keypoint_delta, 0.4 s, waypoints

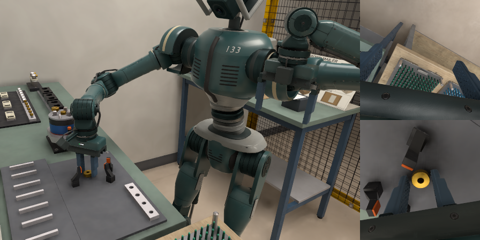R -259 516 792, 0 100 0, -96 0 28, 34. L 264 234 668, 0 100 0, 77 0 -64, 110. Base. Camera 536, 2 38 93, 100 -6 0

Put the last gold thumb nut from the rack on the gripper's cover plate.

R500498499468500511532500493 L500500500 B500500500
